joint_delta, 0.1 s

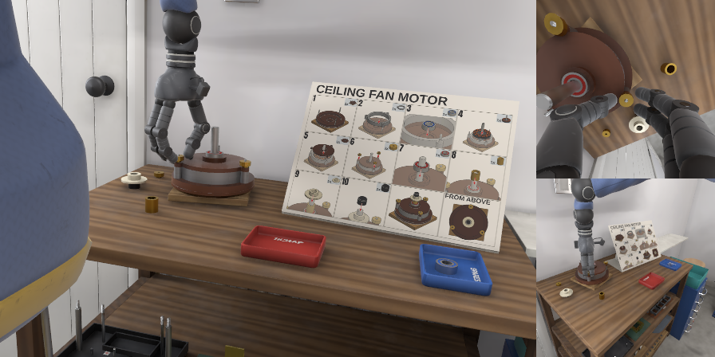R joints 107 11 -116 91 -67 16 18, 796 52 104, 0 0 -100, -87 49 0, 28, tips 0 -26 176, 15 25 178, -15 25 178. Torso joints 682. Base. Camera -189 -428 350, 93 26 -26, 29 -96 7

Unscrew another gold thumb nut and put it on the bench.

R475508538493462479726499t500500500i500500500m500500500 B500500500
